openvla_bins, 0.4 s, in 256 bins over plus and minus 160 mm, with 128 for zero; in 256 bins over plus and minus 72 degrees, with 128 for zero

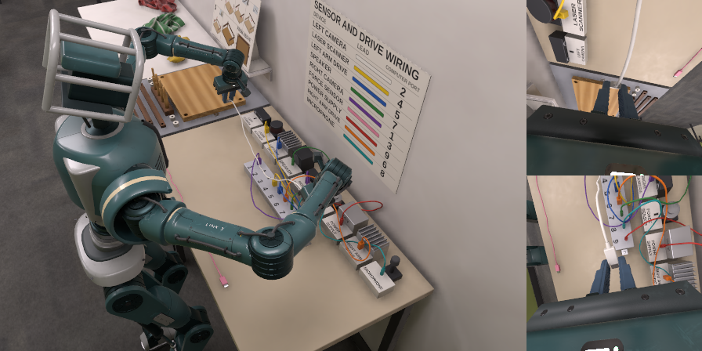R 135 80 1269, -21 41 89, 88 -31 35, 16. L -131 -285 1643, -17 44 88, -90 31 -32, 16. Base. Camera 1167, 0 -72 -70

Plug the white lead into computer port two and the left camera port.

169 90 167 150 120 136 1 203 149 114 98 138 117 0 128 128 128
